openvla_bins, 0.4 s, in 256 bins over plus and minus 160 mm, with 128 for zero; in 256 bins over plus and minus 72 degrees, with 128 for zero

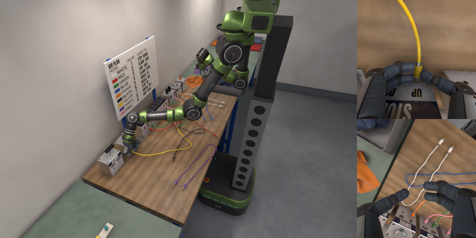R 207 -345 1665, 20 75 63, 19 60 -78, 26, tips 0 -22 129, 12 21 130, -12 21 130. L -288 206 1254, 2 78 62, -46 56 -69, 7, tips 0 14 127, 12 -10 133, -12 -10 129. Base. Camera 969, -3 -78 -62

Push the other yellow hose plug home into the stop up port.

128 128 128 128 128 128 53 128 128 128 128 128 128 128 128 128 122 125 129 128 128 128 0 128 128 128 128 128 128 128 128 128 128 128 128
